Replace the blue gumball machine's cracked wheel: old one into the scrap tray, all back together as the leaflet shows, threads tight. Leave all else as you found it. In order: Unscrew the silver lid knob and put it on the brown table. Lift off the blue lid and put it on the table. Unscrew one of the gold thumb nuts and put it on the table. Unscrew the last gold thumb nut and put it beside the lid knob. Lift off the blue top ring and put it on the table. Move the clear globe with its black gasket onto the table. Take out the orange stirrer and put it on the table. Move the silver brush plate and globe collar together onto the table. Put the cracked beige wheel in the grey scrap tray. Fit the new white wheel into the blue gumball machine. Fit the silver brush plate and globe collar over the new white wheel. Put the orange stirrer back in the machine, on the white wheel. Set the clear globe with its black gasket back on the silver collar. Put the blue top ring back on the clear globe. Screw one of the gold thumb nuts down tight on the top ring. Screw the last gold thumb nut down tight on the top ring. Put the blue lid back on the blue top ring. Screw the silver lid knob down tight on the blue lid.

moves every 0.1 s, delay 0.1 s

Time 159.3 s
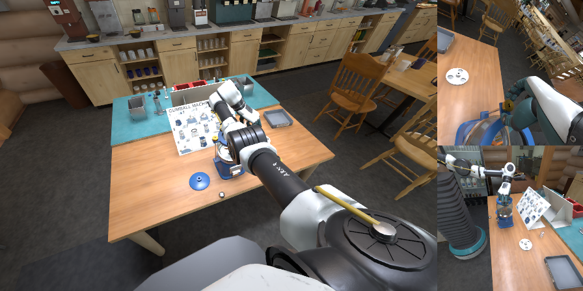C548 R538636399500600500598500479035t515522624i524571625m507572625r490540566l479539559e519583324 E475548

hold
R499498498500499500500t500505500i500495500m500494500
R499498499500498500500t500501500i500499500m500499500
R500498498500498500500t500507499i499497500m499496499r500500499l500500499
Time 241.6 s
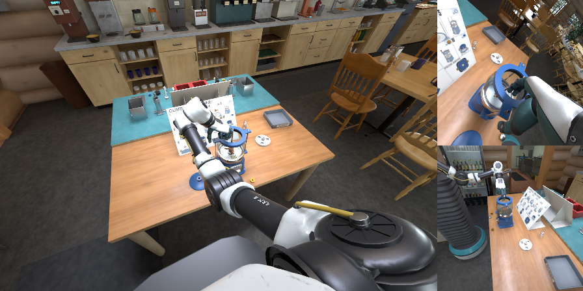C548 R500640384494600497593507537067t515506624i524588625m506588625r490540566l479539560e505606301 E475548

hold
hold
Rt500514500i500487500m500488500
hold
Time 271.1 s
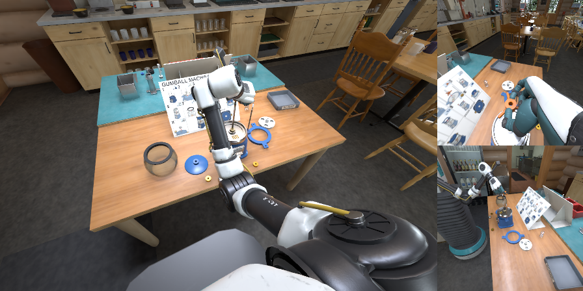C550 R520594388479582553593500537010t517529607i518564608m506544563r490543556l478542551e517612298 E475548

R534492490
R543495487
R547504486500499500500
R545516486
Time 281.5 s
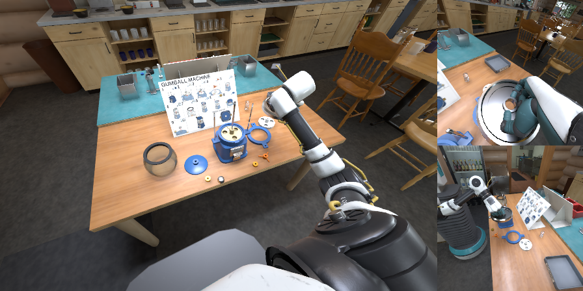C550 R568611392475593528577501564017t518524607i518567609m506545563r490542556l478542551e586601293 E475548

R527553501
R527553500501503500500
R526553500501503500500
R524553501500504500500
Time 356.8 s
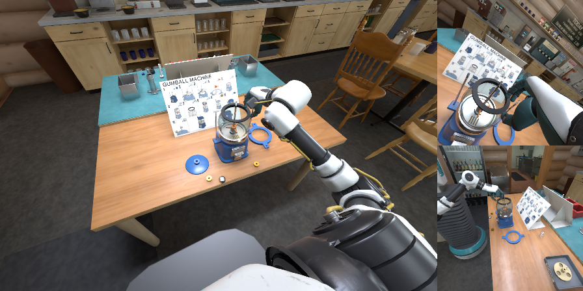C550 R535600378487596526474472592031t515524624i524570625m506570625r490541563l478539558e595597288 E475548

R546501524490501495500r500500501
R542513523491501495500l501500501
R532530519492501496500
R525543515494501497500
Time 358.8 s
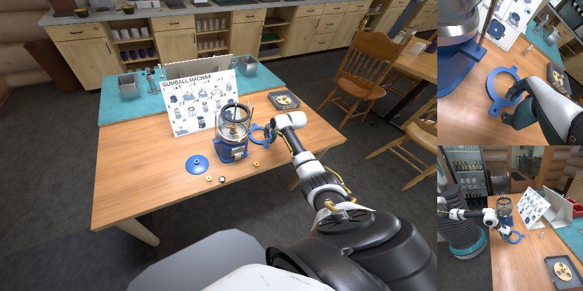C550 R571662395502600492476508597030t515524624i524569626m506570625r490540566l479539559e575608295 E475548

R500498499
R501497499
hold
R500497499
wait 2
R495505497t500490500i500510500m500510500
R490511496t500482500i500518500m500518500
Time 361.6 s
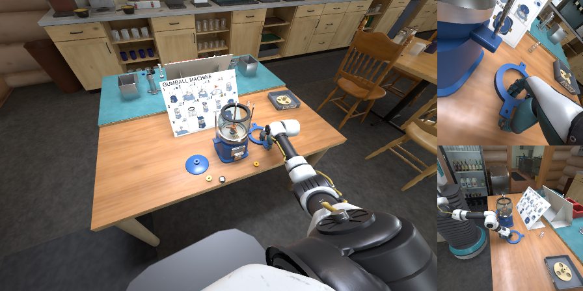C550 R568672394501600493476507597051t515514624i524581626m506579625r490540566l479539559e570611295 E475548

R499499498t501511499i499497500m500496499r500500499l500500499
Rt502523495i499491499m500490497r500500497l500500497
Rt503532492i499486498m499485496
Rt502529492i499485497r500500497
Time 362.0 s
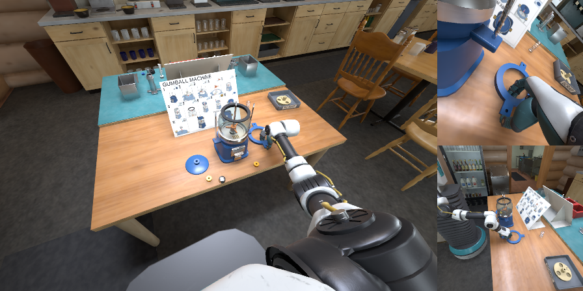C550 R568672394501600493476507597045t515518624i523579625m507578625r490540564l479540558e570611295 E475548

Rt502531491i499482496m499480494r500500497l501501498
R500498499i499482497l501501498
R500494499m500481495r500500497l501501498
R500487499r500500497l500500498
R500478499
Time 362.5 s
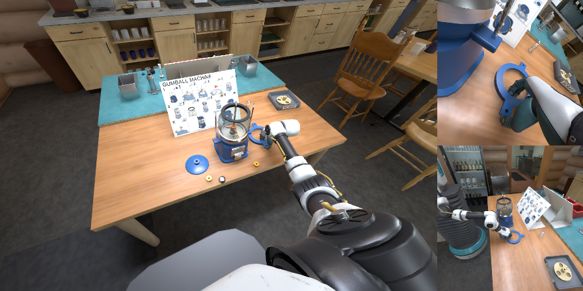C550 R568671394501600493476508597044t515518624i524577625m507577625r490540560l479541554e570611295 E475548

R500473499r500501497l500500498
R500475499
hold
Rr499501499l500501499
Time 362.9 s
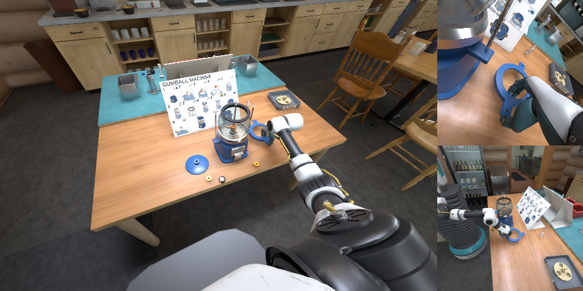C550 R568663394502600492476508597044t515518624i524577625m507577625r490541557l479541552e574609294 E475548

hold
R499497499
R499496499501500500500r500502499
R499493499e500495501
R499486500e499488501
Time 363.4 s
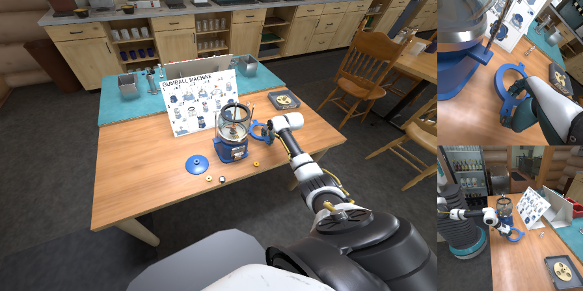C550 R568663394502600492476508597044t515518624i524577625m507577625r490542556l478542551e574609294 E475548

R499478500e498480501
R499471499501500500500e499475501
R499468498e500473500
R499470498e500473500
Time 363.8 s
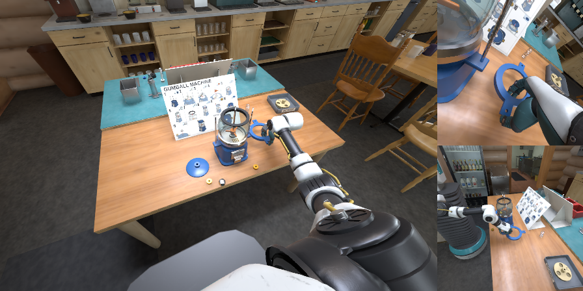C549 R567662396502600493476507597044t515518624i524577625m507577625r490543556l478542551e573609296 E475548

R500474499e498474501
R500477499e497475501
R499475499e498475501
R499476498e498475501
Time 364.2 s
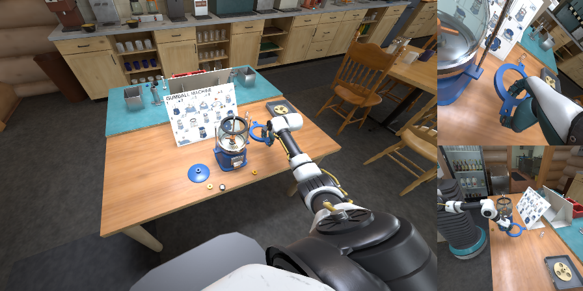C548 R566662398502600493476507597044t515518624i524577625m507577625r490543556l478542551e572609298 E475548

R499476498e499475501
R500475498e499475501
R500476499e499475501
R500480498e498476501
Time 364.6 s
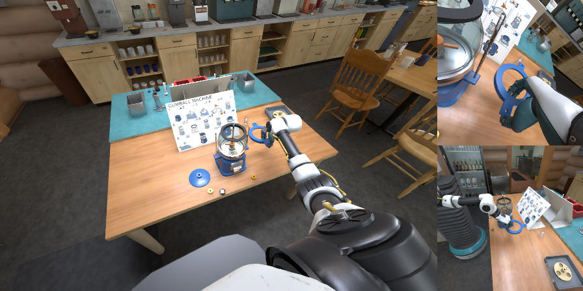C548 R566662399502600493476507597044t515518624i524577625m507577625r490543556l478542551e570609299 E475548

R500487498e497483501
hold
R499499499
hold
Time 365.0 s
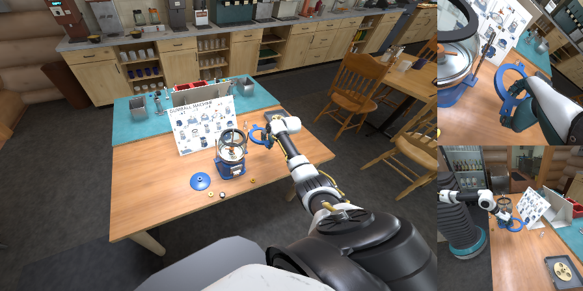C547 R566665399502600493476507597044t515518624i524577625m507577625r490543556l478542551e569610299 E475548

hold
hold
R497486497501504500500
R494474496501509500500
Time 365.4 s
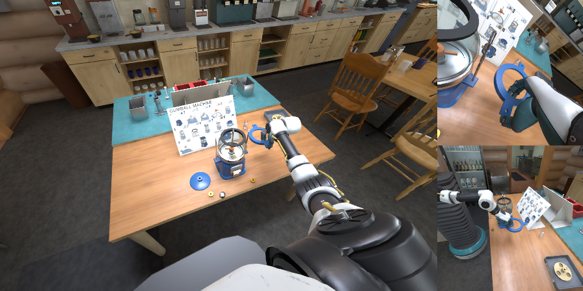C548 R566665399502600493476507597044t515518624i524577625m507577625r490543556l478542551e569610299 E475548

R489458497501515500500
R487448497501520500500
R485440497501523500500
R483439495500524500500
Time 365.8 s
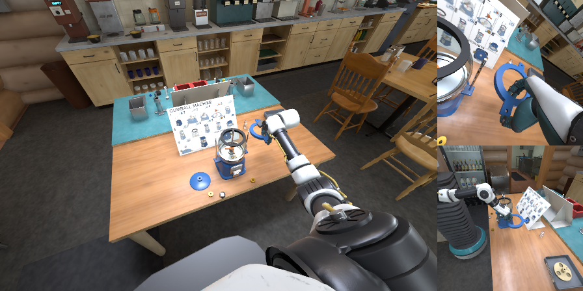C548 R562652398501600493494507600044t515518624i524577625m507577625r490543556l478542551e571610297 E475548

R480439494500525499500
R475442493500526499500
R467447491501527499500
R459455490500528499500
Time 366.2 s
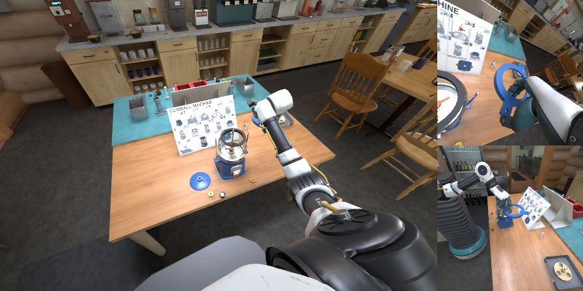C548 R555630396499600494527506596044t515518624i524577625m507577625r490543556l478542551e563610302 E475548

R450468488500529499500
R443479487500528499500
R438489486500526499500
R437495486499525499500
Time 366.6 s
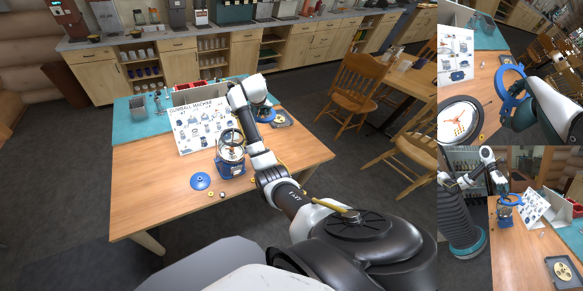C548 R538617393497600495561505579044t515518624i524577625m507577625r490543556l478542551e537610308 E475548

R439500486499524499500
R441503485500524499500
R445509486500523499500
R451515488500521499500
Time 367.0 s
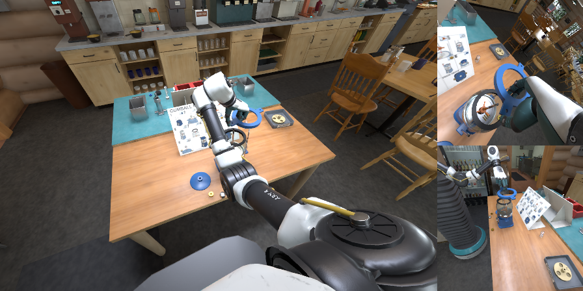C548 R515617388497600496584505555044t515518624i524577625m507577625r490543556l478542551e513605307 E475548

R467520492500515500500
R483521496500508501500
R495521498499503502500
R499519498499500502500
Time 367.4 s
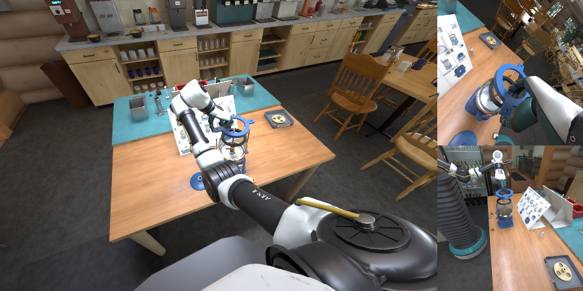C548 R502625385496600496593505535044t515518624i524577625m507577625r490543556l478542551e503601305 E475548

R500514498
R499509498t504532491i499484497m498481494
hold
R499499498
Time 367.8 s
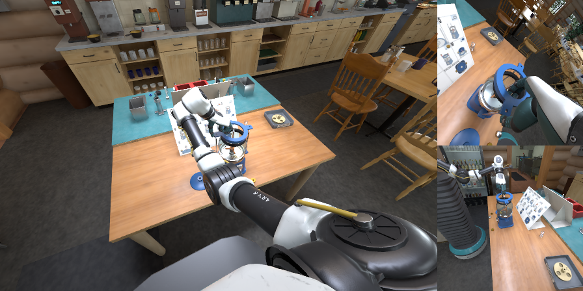C548 R501632385494600495593507535044t515518624i524577625m507577625r490543556l478542551e504603304 E475548

hold
hold
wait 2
R500501499498499496500
R500505499496497494500t501532491
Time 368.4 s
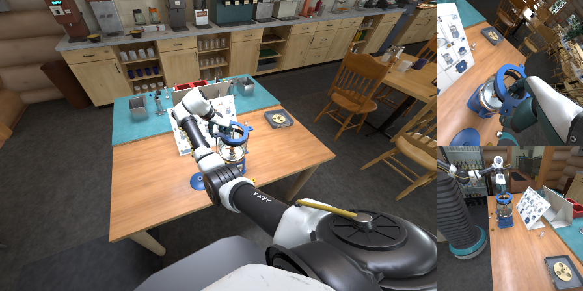C548 R501632385494600495593507535044t516518624i524577625m506576625r490543556l478542551e504603304 E475548

R500507499496497495500
R500506499
R501505498
R501504498
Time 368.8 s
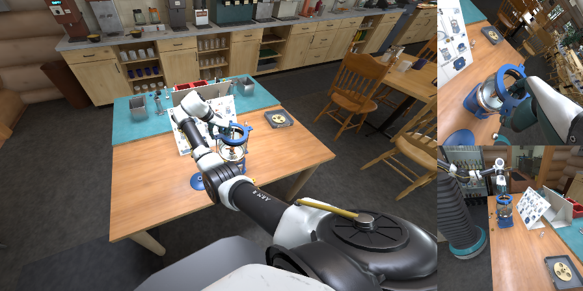C548 R501635385499600491593504538044t515518624i524577625m506576625r490543556l478542551e503602305 E475548

R501502498
hold
hold
hold
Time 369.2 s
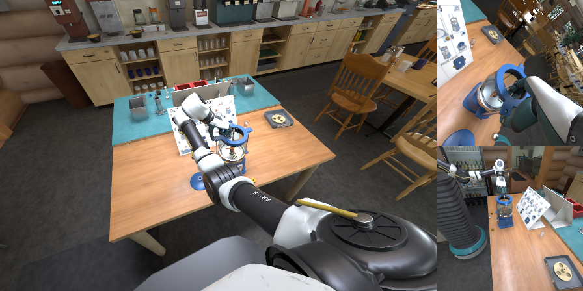C548 R502637385499600491593504538044t515517624i524577625m506576625r490543556l478542551e504602304 E475548

R500502500500501499500
R499506500501501498500
R500508499
R500506498
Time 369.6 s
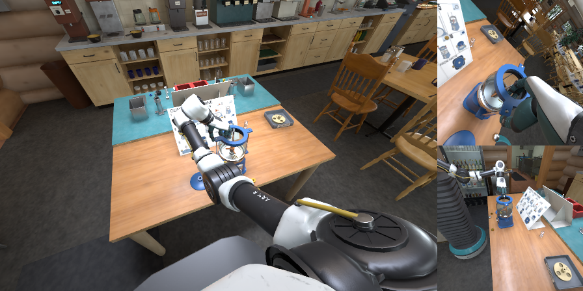C548 R501639385501600491593503537044t515517624i524576625m506576625r490543556l478542551e504602305 E475548

R500503499
hold
R500502499
hold
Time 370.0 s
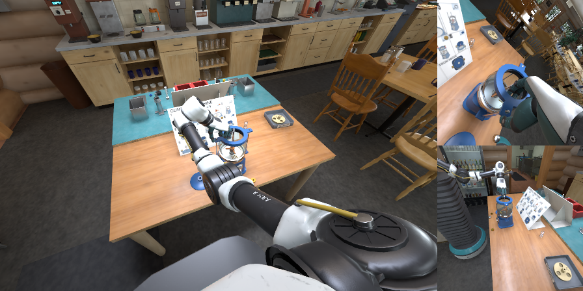C547 R502640386501600492593502537044t515516624i524576625m506575625r490543556l478542551e504602305 E475548

hold
R500498498t501534490i499486497m500484495
R501496498
R501495497
R501496497
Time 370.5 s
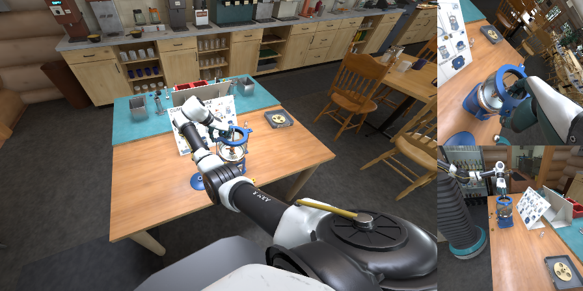C547 R502639385501600491593502537044t515516624i524576625m506575625r490543556l478542551e504602304 E475548

R501497496
R501498496500500499500
R501499497
R501501497
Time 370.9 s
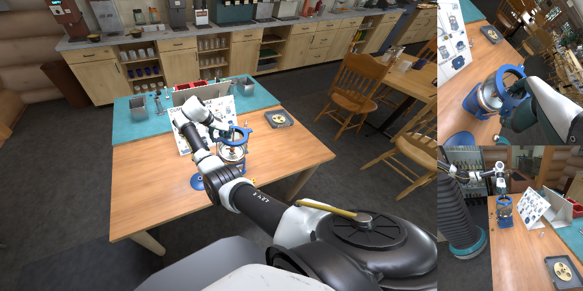C548 R502639384501600491593502537044t515517624i524576625m507575625r490543556l478542551e504603303 E475548

R501501497502500501500
R501502496504500502500
R501501497504500503500
R501501497504500503500
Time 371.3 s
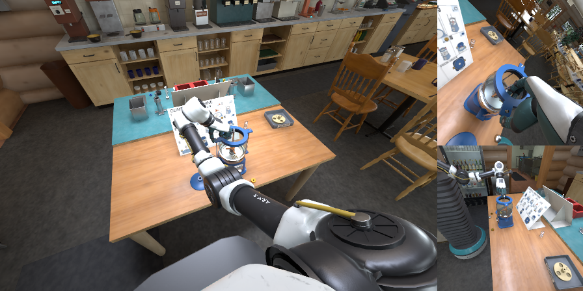C548 R502640384499600495593503537044t515516624i524576625m507575625r490543556l478542551e504604303 E475548

R500502498
hold
hold
hold
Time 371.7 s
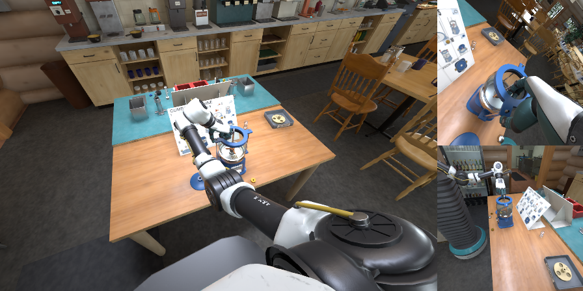C547 R502640385497600497593504537044t515516624i524575625m506575625r490543556l478542551e505606301 E475548

hold
R500500499t501526494i499490498m499488496
Rt500509499i500497500m500496499
Rt500499500i500501500m500501500
R500498499t500497500i500503500m500503500
R499490499t500496500i500505500m500505500
R499479498500499500500t500489500i500514500m500514501r500498503l500499502
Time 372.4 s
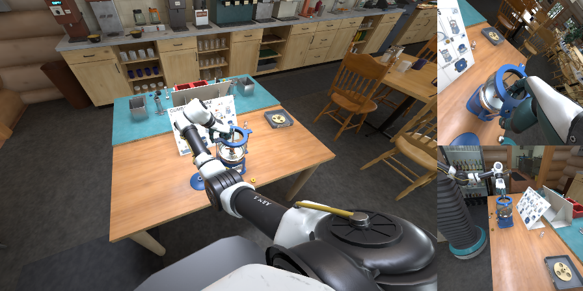C547 R502640385497600497593504537049t515513624i524577625m506577625r490543556l478542551e505606302 E475548

R498471496501495500500t500489499i500510500m500510500r500499503l501498506
R498471493500490500500t500494500i500506500r500498507l500499504
R497478490500482500500t501500500m500501500r500499503
R497486489500475500500t500502500r500497504l500500502
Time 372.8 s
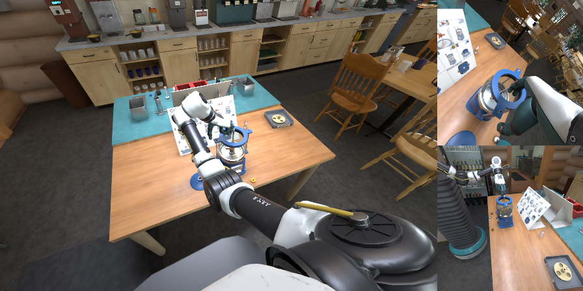C548 R502631383497600497589504545070t515503624i524588625m506588625r490541561l478540556e504606301 E475548

R496493487501470500500t500502500r500499503
R496494487501469500500r500499503
R496495487501469500500l500500502
R496495487501468500500r500500502
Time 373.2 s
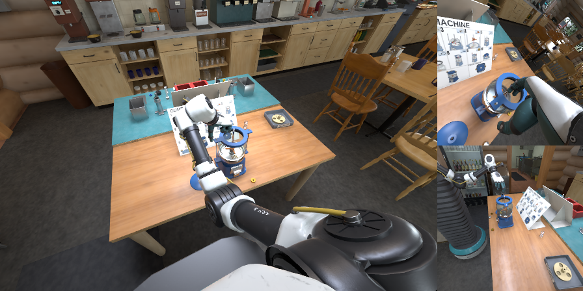C547 R500628379498600497565503576068t515505624i524588625m506588625r490540564l478540558e505613293 E475548

R497495487501468500500r500501501
R497494487500469500500r500501501l501499501
R497495487500469500500
R496497487501469500500
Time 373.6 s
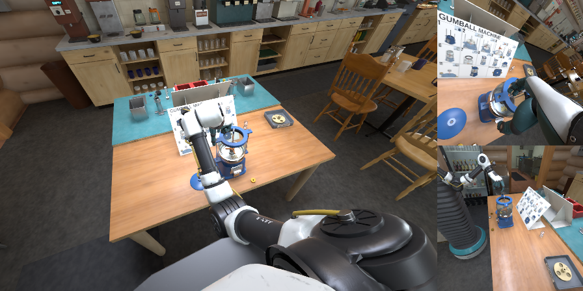C547 R499626375499600497528503596068t515505624i524588625m506588625r490540566l479539559e508618287 E475548

R496500487501469500500
R496503487501469500500
R496506487500469500500
R497509486500470500500
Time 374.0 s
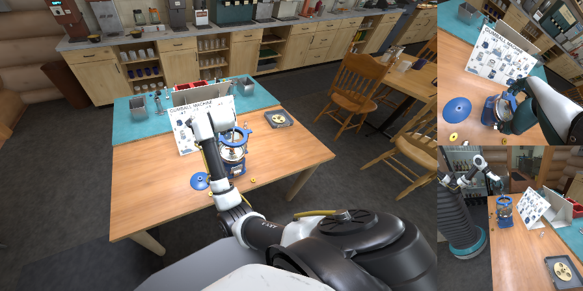C547 R498627370501600498486502599068t515505624i524588625m506588625r490540566l479539560e514622283 E475548

R497515485500473500500
R496523485500476501500
R495536484500477501500
R495546483500476501500
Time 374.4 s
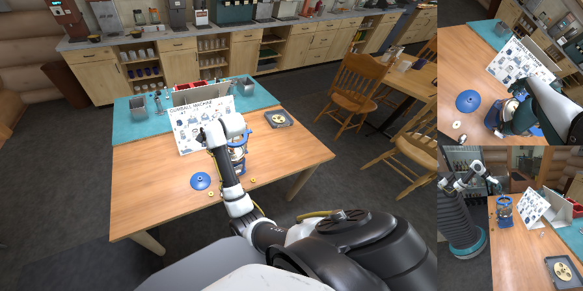C547 R496635365501600499452502588068t515505624i524588625m506588625r490540566l479539560e522626280 E475548

R496554483500476501500
R495555484500477501500
R495556485500478501500
R494557485500478501500
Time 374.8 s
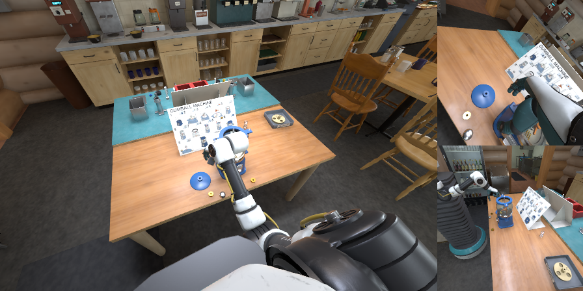C547 R495656359501600499427501569068t515505624i524588625m506588625r490540566l479539560e532630273 E475548

R495558484501478501500
R495557484501478500500
R495556485501478500500
R496552486500480501500
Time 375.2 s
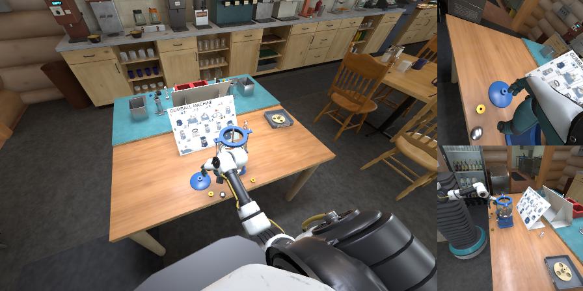C547 R493678353501600500410501544068t515505624i524588625m506588625r490540566l479539560e536631269 E475548

R498540488500484501500
R499527492500489500500
R499513495501494500500
hold
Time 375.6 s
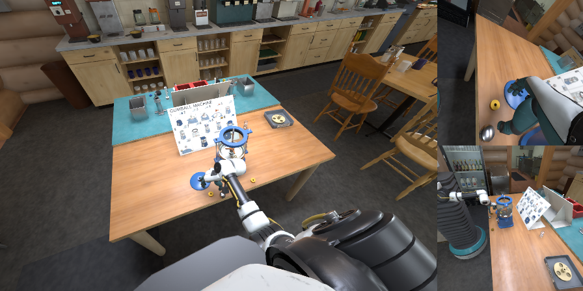C547 R492694350500600499403501525068t515505624i524588625m506588625r490540566l479539560e536631271 E475548

hold
R500498500500500500500
hold
hold
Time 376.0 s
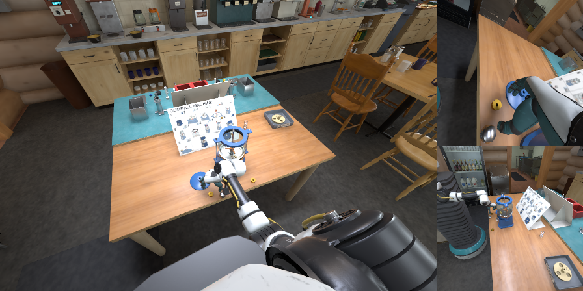C547 R492694349500600500403500524068t515505624i524588625m506588625r490540566l479539560e536631271 E475548

R498505495t500512500i500488500m500488500
R497511490
R496516488t500512500i500489500m500489500
R497516491t501512499m500495499r500500499l500500499
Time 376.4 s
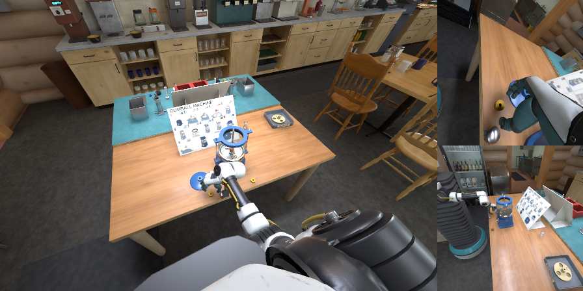C547 R492697347500600500403500524048t515515624i524577626m506578625r490540566l479539560e536631270 E475548

R498516495t500502500m500498500r499500500l500501500
R499514497t501510498i500493499m500493498r500500499l500500499
R500508499t499497501i500499500m500500501r500500501l500500501
Ri500501500m500501500
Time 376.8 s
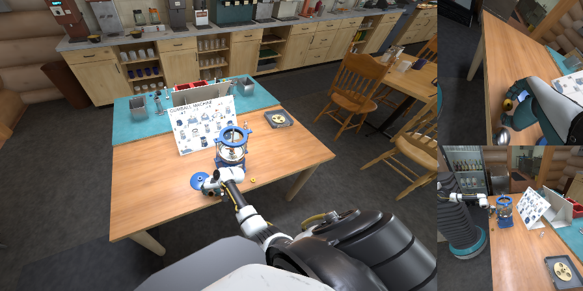C547 R491704345500600499403500524033t516524624i524572625m506572624r490540565l479539559e535631270 E475548

Rt499494501m500503501
hold
hold
R499499500t500513500i500488500m500488500
hold
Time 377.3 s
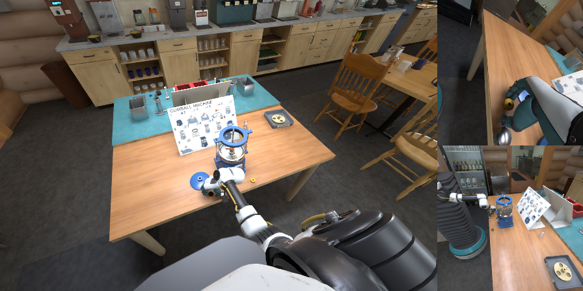C547 R491704346500600500403500524041t515519625i524575625m506575625r490540566l479539560e535631270 E475548

Rt500513500i500488500m500488500
Rt501505499i500497499m500498499r500500499l500500499
Rt501511496i499496498m500496497r500500497l500500497
Rt502518494i498493497m500494496l501500497
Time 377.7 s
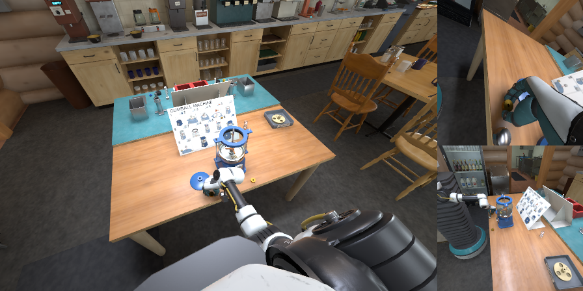C547 R491704346500600500403500524021t515529625i524564626m506565626r490540566l478539560e535631270 E475548

Rt502518494i498492497m499492497r500500497
Ri499490497r500500497l501501497
R499494500
R499488500t501516495m500492497r500500497
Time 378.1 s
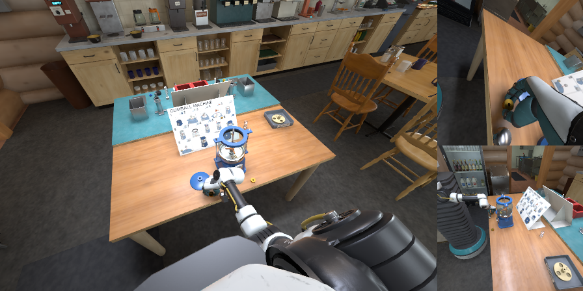C547 R491704346500600500403500524018t515531624i524565625m505564625r490540562l479540556e535631270 E475548

R499480500r500500497l500500498
R499475499
R499477500r500501497l500500498
R499487499
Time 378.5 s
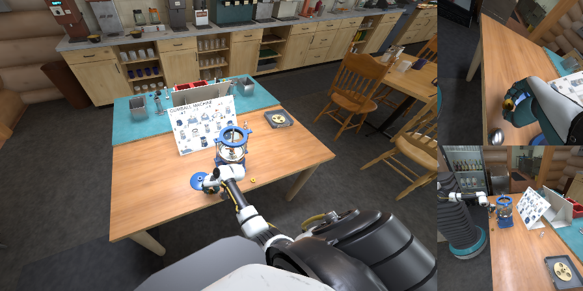C547 R491697346500600500403500524018t515531624i524564625m506564625r490540559l479540553e535631269 E475548

Rl500501498
hold
Rr499501499
hold
hold
R499498500r500501499l500501499
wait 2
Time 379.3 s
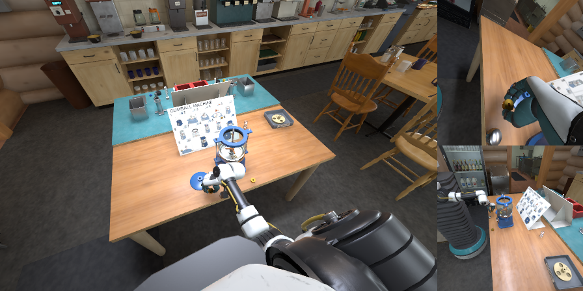C547 R491695346500600500403500524018t515531624i524564625m506564625r490542556l478542551e536632268 E475548

R499499500
hold
hold
R500490502500498500500
R501479506500496500500
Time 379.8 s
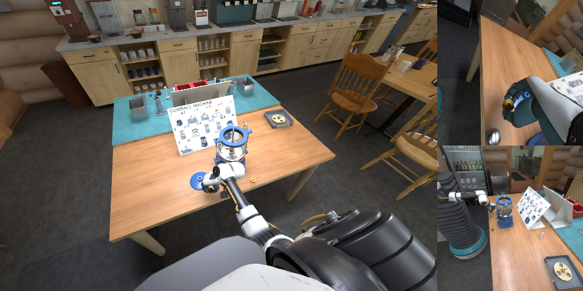C547 R491695346500600500403500524018t515531624i524564625m506564625r490542556l478542551e535631269 E475548

R502464512500494500500
R502456515500493500500
R502449519500492500500
R503447519500491500500
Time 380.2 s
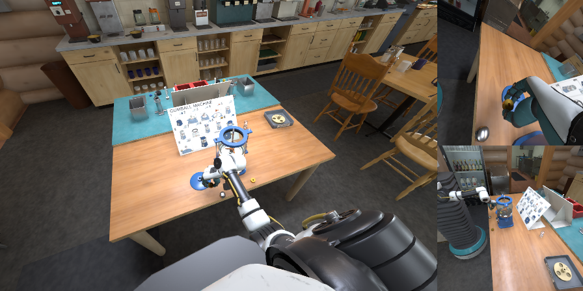C547 R491684350500600500402500517018t515531624i524564625m506564625r490542556l478542551e537630273 E475548

R504444520500490500500
R504444520500490500500
R504443521500491500500
R504444520499491500500
